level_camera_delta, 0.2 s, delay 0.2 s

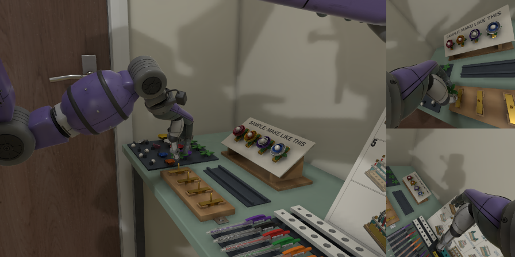R 192 -33 467, 0 100 0, 65 0 76, 96, tips 15 -12 123, 21 106 124, 4 106 125, -13 107 122. L -27 279 774, 1 100 0, -49 1 -87, 11, tips 15 -29 124, 16 -66 125, 7 -44 71, -10 -41 63. Base. Camera 339, 0 27 96, 100 -1 0

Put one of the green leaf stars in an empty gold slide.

R500500500t500500500 L501510492500500500497t500498499i500502499m500500500r500500500 B500500500
